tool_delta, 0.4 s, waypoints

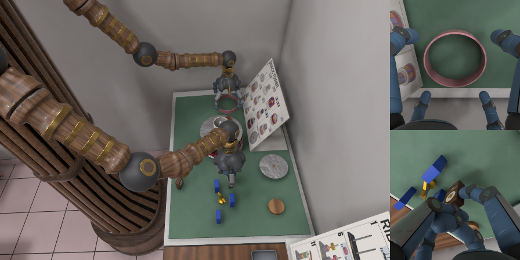R 59 1085 546, 2 98 -20, 100 -1 5, 0, tips 0 19 150, 24 0 181, 0 -23 111, -32 0 180. L 88 1122 1073, 0 100 0, -70 0 -72, 162, tips 0 91 179, 91 0 179, 0 -91 179, -91 0 179. Base. Camera 1195, -7 79 60, 100 9 0

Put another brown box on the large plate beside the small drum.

R544494410491506438500t500509489i486500494m500497502r514500494 L499500500t500499500i501500500m500500500r500500500 B500500500
